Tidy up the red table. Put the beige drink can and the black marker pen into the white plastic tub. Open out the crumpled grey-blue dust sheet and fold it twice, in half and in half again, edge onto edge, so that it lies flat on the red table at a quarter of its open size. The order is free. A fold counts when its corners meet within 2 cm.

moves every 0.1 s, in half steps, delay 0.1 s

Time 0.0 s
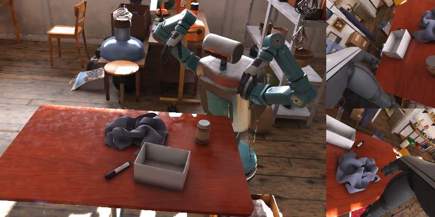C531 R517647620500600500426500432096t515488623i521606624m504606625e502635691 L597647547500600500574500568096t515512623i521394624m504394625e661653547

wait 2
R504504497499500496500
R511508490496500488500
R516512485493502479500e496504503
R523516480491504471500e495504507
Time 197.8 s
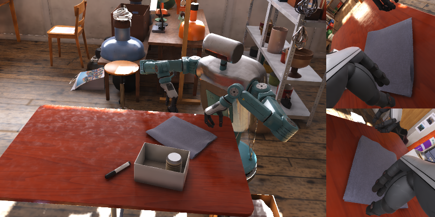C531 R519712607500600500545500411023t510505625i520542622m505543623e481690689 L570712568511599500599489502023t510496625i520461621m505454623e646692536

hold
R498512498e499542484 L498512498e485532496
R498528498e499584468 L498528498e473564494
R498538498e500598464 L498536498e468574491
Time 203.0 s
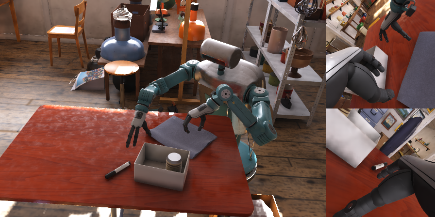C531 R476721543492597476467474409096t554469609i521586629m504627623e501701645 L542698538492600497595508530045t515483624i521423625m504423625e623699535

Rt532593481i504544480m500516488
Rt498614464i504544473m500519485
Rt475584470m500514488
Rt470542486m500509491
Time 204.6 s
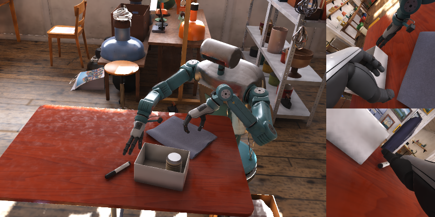C531 R475733536489595471467469411030t557603574i527643597m504653601e506704640 L542698538492600497595508530045t515483624i521423625m504423625e623699535

R499506496498500500500t499500500
R500498500
hold
hold
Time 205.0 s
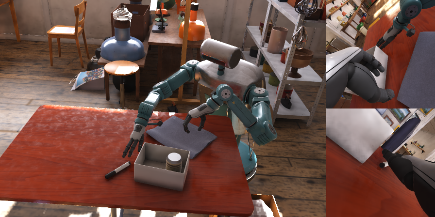C531 R475735534489595470467468411030t555604574i527643597m504653601e506704640 L542698538492600497595509530045t515483624i521423625m504423625e623699535

R501508496
R503518491498502500500
R504524489496502501500 L500500500
R503524491496502501500e507502495
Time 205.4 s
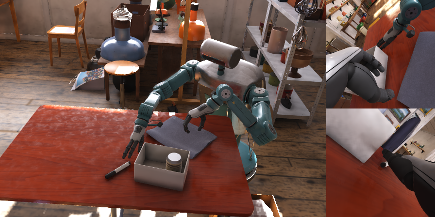C531 R475737533488594469467467412030t555604574i527643597m504653601e508704639 L542698538492600497595509530045t515483624i521423625m504423625e623699535

R501522494e506500497
R501516496498502502500e504502497
R501518496e502506500
R502514500498500500500e498504502
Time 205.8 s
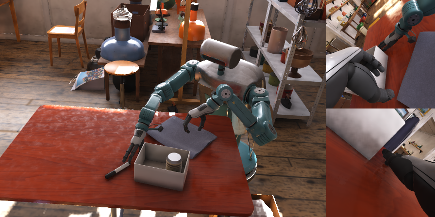C531 R476741532487594468466465413030t555604574i527643597m504653601e509705638 L542698538492600497595508530045t515483624i521423625m504423625e623699535

R503508506500498500500i500500501e489502510
R505502515504498499500e479498518
R505498519508498497500e475494520
R506496523508498497500i500499501
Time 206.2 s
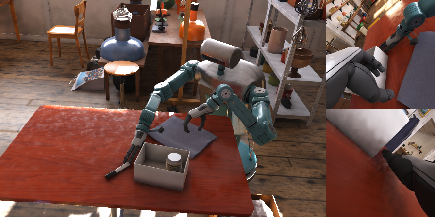C531 R476743533487594468466465412031t555604574i527645595m504653601e507705640 L542698538492600497595509530045t515483624i521423625m504423625e623699535

R506496527510498498500i499498502
R505494530510496498500i499499501
R505492530510496498500i499498502
R503492530510496500500i499497503
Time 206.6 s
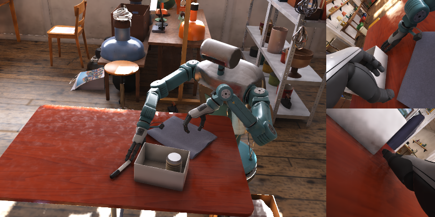C531 R478742538489596473468471410031t555604574i527645595m504654601e501705645 L542698538492600497595509530045t515483624i521423625m504423625e623699535

R505492530508496501500i500499501
R504494526508496499500
R503498516506496499500
R501498506
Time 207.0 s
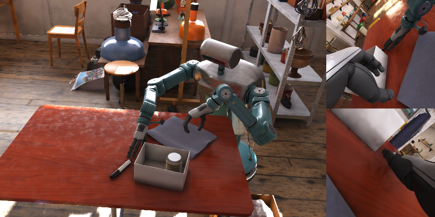C531 R479740545490597479470477407030t555604574i526643597m504654601e497704650 L542698538492600497595509530045t515483624i521423625m504423625e623699535

hold
hold
hold
hold
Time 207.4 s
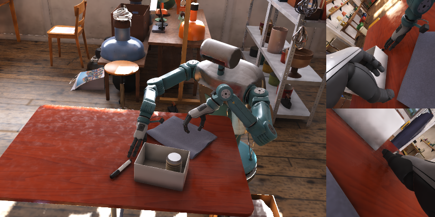C531 R479740545490597480471478407030t555604574i526643597m504654601e496704650 L542698538492600497595508530045t515483624i521423625m504423625e623699535

hold
R500500498
hold
hold
hold
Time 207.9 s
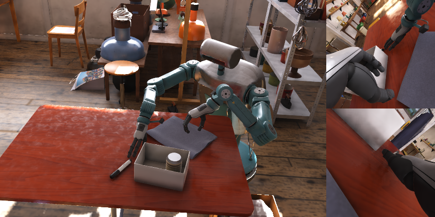C531 R479740545490597480471478407030t555604574i526643597m504654601e496704650 L542698538492600497595508530045t515483624i521423625m504423625e623699535

R501484492496504499500
R499474482493506497500
R493480469490506500500
R487498456488508502500
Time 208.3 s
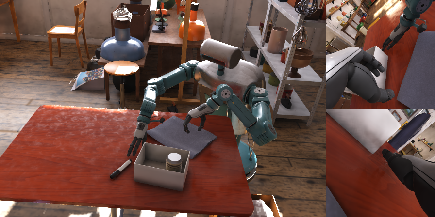C531 R479737543491597478469476408030t555604574i526643597m504654601e497703648 L542698538492600497595508530045t515483624i521423625m504423625e623699535

R484512452488508502500
R489516455488506502500e546494458
R493518471492504503500e532494472
R496518487494504503500e516500485
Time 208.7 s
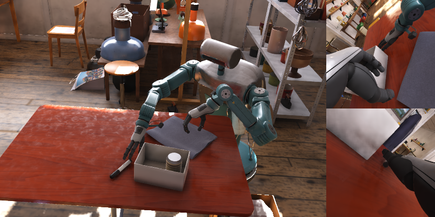C531 R476739534489595470465468412030t555604574i526643597m504654601e506702640 L542698538492600497595508530045t515483624i521423625m504423625e623699535

R499524494e511508492
R501520496e509510494
R505514503e495510505
R500506514504498499500e481508517
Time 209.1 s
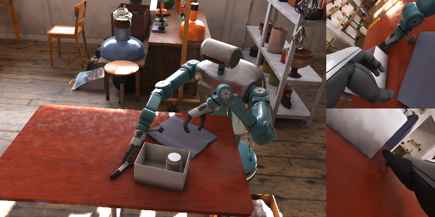C531 R476742532487594468464466413030t555604574i527644596m504654601e509703638 L542698538492600497595509530045t515483624i521423625m504423625e623699535

R500500522506496499500
R502498524506496499500
R501498530506494499500i499497503m500499501
R502498536508494499500
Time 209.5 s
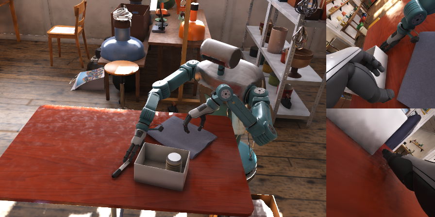C531 R476743535488595470466468412031t555604574i527645595m504654601e504704642 L542698538492600497595508530045t515483624i521423625m504423625e623699535

R500496536508494501500i499497504m501499501
R502496536508492501500m501499502
R500496536508492501500
R500496535508492501500m502499501
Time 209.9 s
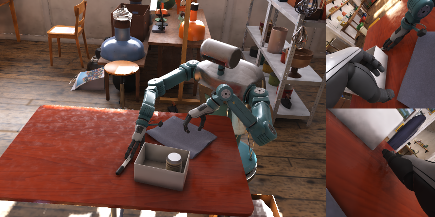C531 R476742543488596474470472409030t555604574i527644596m503653602e497704650 L542698538492600497595509530045t515483624i521423625m504423625e623699535

R501496532508492501500
R501498530508494501500
R501500520506496499500
hold
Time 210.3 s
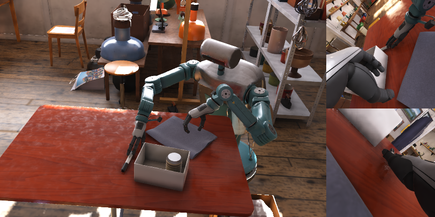C531 R476741550489597478475476406030t555604574i527643597m504653602e492704655 L542698538492600497595509530045t515483624i521423625m504423625e623699535

R500502500m502499502
hold
hold
Ri498498501m502499501
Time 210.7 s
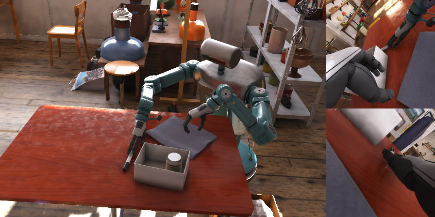C531 R476740551489597479476477406030t555604574i527643597m504654602e492703656 L542698538492600497595509530045t515483624i521423625m504423625e623699535

R500502500m502500500
R498502511502496500500
R494500527502492500500m502499501
R488500540502488500500i498500501
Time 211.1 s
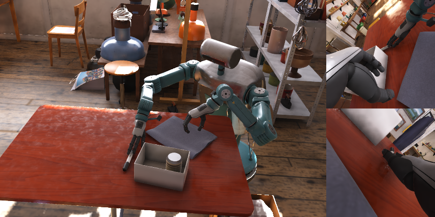C531 R476740552490597479477477405030t555604574i527643597m504654601e491704657 L542698538492600497595509530045t515483624i521423625m504423625e623699535

R489500544504486499500
R487500545504484499500i498499502
R487500545504482499500
R485500543502482500500m502498502e484496537
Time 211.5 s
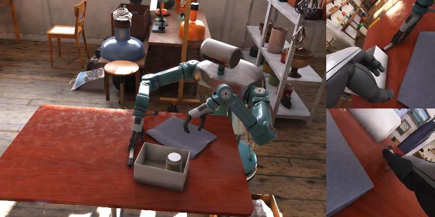C531 R474740561491597480487478403030t555604574i527644597m504654601e487704666 L542698538492600497595509530045t515483624i521423625m504423625e623699535

R482500541504482499500
R482498539504480499500
R480500538504478497500
R480500538504476499500
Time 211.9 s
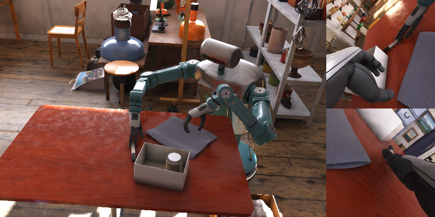C531 R471740569494598480500480402030t555604574i527643597m504653602e484704673 L542698538492600497595509530045t515483624i521423625m504423625e623698535

R480500538504476499500
R481500533504480499500
R482500529504482501500
R489500520502488502500
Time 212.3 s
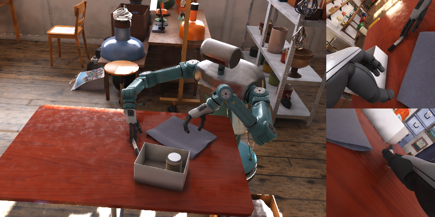C531 R467739577498598481516481403030t555604574i527643597m504653602e483705677 L542698538492600497595509530045t515483624i521423625m504423625e623698535

hold
hold
R500502498502500500500
hold
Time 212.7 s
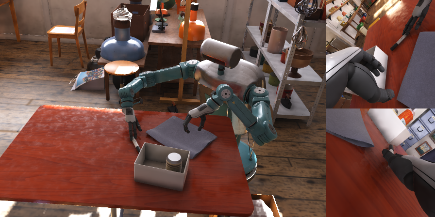C531 R466739580499598481521482404030t555604574i527643597m504653602e482705678 L542698538492600497595509530045t515483624i521423625m504423625e623698535

Ri498499501
R500498500
R500484500
R500466502i499499500
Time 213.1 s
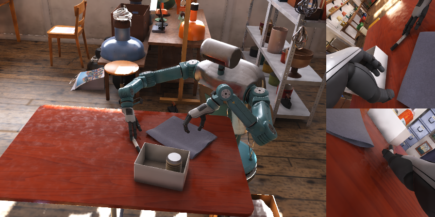C531 R466739580499598481522482404029t555604574i527643598m504653602e482705677 L542698538492600497595509530045t515483624i521423625m504423625e623698535

R499454504i500500499m501500501
R497448517502502500500i501501499m499501499 L492500501
R492444540504506497500m498501499e487468534 L468500505500500502500
R488440563504508497500e485466555 L443502509498498502500
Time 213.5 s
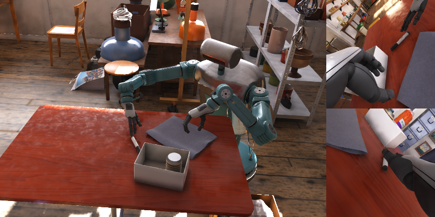C531 R465731581499598482521483404029t555604574i526643597m506653602e482701678 L542698538492600497595509530045t515483624i521423625m504423625e623698535

R484438576504512497500i501500500m499500500 L419502513498498502500
R487438579504514497500 L405504515499496504500
R491444581503516495500 L399504516499496504500
R495448584503520495500m500500499 L399504516499496504500
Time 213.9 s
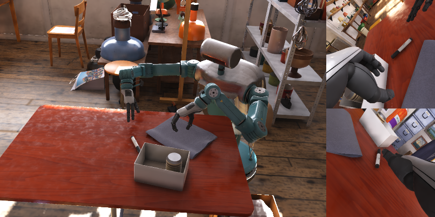C531 R463718596499599485513485402028t555604574i527643597m504651606e479695691 L526699540490599497594510532045t515483624i521423625m504423625e610697538

R498448585502524498500 L401506516497496505500
R500450587502528498500m500500499 L405512515497496505500
R500452587502528498500m500505494 L409520515
R501454581502526498500 L413526514499498504500
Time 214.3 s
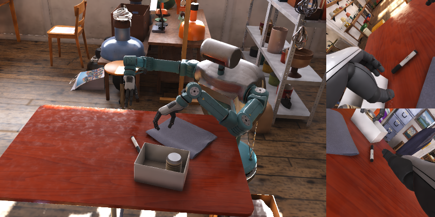C531 R462707614498599486495486401027t555604574i527643597m504648609e479691708 L505700544488599495593512534045t515483624i521423625m504423625e594694546

R500462565500520498500 L419532511498496502500
R500474547500514498500 L423538511498496502500
R500486524500508500500m500499500 L425540510
L431540509500498502500e453486550
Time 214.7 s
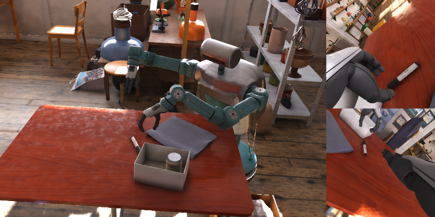C531 R462699628497599486480486403028t555604574i527643597m504651606e482689720 L488707547488599495592513536045t515483624i521423625m504423625e582693556

Rm500503495e500492500 L440536508e459480549
L454526505500498502500e469480544
L476512502498498502500
R500502500
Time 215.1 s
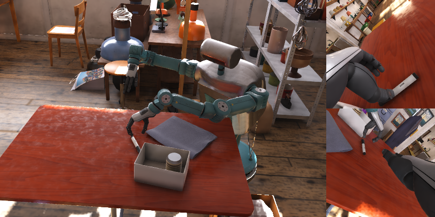C531 R462698629496599486479486403028t555604574i527643597m504649607e483688721 L475714549487599495592513537045t515483624i521423625m504423625e573689567

hold
hold
Rm500499500
Rm500503496
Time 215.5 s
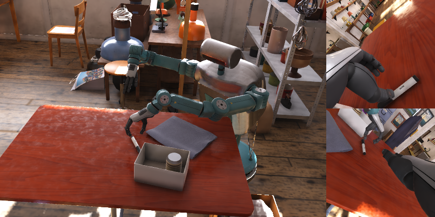C531 R462698629497599486479486403028t555604574i527643597m504650606e483688721 L474714549487599494592514537045t515483624i521423625m504423625e573689567

L500506500
L500526500502500498500
L500546498503500495500e498510498
L498556500503500493500e498508500
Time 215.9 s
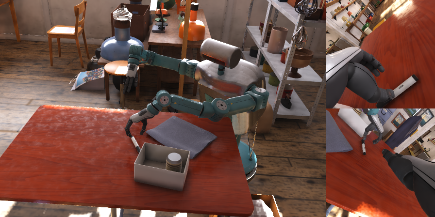C531 R462698629497599486479486403028t555604574i527643597m504650607e483688721 L475716549487599495592514538045t515483624i521423625m504423625e573690567

L500552498501500494500e498508502
L500544500501500496500e498508502
L500532500e500504500
L500518500
